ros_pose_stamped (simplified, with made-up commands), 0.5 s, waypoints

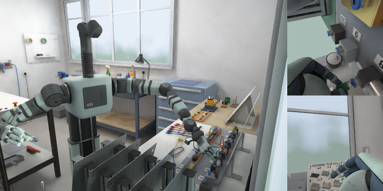R 446 -388 320, 57 72 -41, 81 -38 46, 17, tips 13 19 105, 13 60 105, 5 37 62, -8 34 55. L 710 330 87, 65 43 -63, -58 81 -5, 1, tips 14 -30 104, 13 -49 105, 6 -38 53, -9 -37 47. Base. Camera 1168 -483 632, -75 61 -25, 63 78 -1
right_pose: {position: {x: 0.4463, y: -0.3882, z: 0.3202}, orientation: {x: -0.633, y: -0.549, z: -0.535, w: 0.102}}
right_gripper: {position: 0.0167}
right_thumb: {thumb_x: 0.0127, thumb_y: 0.0188, thumb_z: 0.1049}
right_index: {index_x: 0.0126, index_y: 0.0595, index_z: 0.1054}
right_middle: {middle_x: 0.0051, middle_y: 0.0367, middle_z: 0.0621}
right_ring: {ring_x: -0.0081, ring_y: 0.0340, ring_z: 0.0553}
left_pose: {position: {x: 0.7097, y: 0.3299, z: 0.0868}, orientation: {x: -0.284, y: 0.857, z: 0.111, w: 0.415}}
left_gripper: {position: 0.0011}
left_thumb: {thumb_x: 0.0136, thumb_y: -0.0299, thumb_z: 0.1036}
left_index: {index_x: 0.0132, index_y: -0.0495, index_z: 0.1048}
left_middle: {middle_x: 0.0058, middle_y: -0.0379, middle_z: 0.0530}
left_ring: {ring_x: -0.0088, ring_y: -0.0365, ring_z: 0.0468}
base: {forward: 0.0000, left: 0.0000, turn_left: 0.000}

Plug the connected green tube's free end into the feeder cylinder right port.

right_pose: {position: {x: 0.4477, y: -0.3876, z: 0.3200}, orientation: {x: -0.634, y: -0.550, z: -0.534, w: 0.102}}
right_gripper: {position: 0.0166}
right_thumb: {thumb_x: 0.0124, thumb_y: 0.0192, thumb_z: 0.1045}
right_index: {index_x: 0.0127, index_y: 0.0595, index_z: 0.1051}
right_middle: {middle_x: 0.0051, middle_y: 0.0360, middle_z: 0.0619}
right_ring: {ring_x: -0.0081, ring_y: 0.0342, ring_z: 0.0545}
left_pose: {position: {x: 0.7087, y: 0.3310, z: 0.0790}, orientation: {x: -0.283, y: 0.861, z: 0.112, w: 0.407}}
left_gripper: {position: 0.0000}
left_thumb: {thumb_x: 0.0191, thumb_y: -0.0557, thumb_z: 0.0916}
left_index: {index_x: 0.0191, index_y: -0.0236, index_z: 0.0909}
left_middle: {middle_x: 0.0057, middle_y: -0.0379, middle_z: 0.0532}
left_ring: {ring_x: -0.0088, ring_y: -0.0361, ring_z: 0.0472}
base: {forward: 0.0000, left: -0.0001, turn_left: 0.000}
